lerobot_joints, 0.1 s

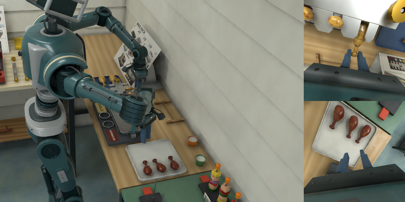R joints 94 58 -117 120 -106 80 112, 369 -288 122, 0 -21 -98, -73 -66 15, 34. L joints 91 29 -110 95 89 -71 66, 464 114 124, 0 0 -100, 0 100 0, 20. Torso joints 499. Base. Camera -150 -1492 1209, 33 76 -56, 93 -34 9
{"right_j1.pos": 94.3, "right_j2.pos": 58.5, "right_j3.pos": -117.1, "right_j4.pos": 120.3, "right_j5.pos": -105.6, "right_j6.pos": 79.8, "right_j7.pos": 112.0, "right_grip.pos": 31, "left_j1.pos": 91.0, "left_j2.pos": 29.3, "left_j3.pos": -109.8, "left_j4.pos": 95.2, "left_j5.pos": 88.9, "left_j6.pos": -70.5, "left_j7.pos": 65.8, "left_grip.pos": 18, "t1.pos": 498.8, "forward.pos": 0.0, "left.pos": 0.0, "turn_left.pos": 0.0}

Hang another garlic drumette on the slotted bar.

{"right_j1.pos": 88.6, "right_j2.pos": 57.7, "right_j3.pos": -117.5, "right_j4.pos": 116.6, "right_j5.pos": -109.6, "right_j6.pos": 78.0, "right_j7.pos": 138.8, "right_grip.pos": 31, "left_j1.pos": 90.8, "left_j2.pos": 29.2, "left_j3.pos": -109.9, "left_j4.pos": 95.0, "left_j5.pos": 88.8, "left_j6.pos": -70.3, "left_j7.pos": 65.8, "left_grip.pos": 16, "t1.pos": 501.4, "forward.pos": 0.0, "left.pos": -0.1, "turn_left.pos": 0.0}
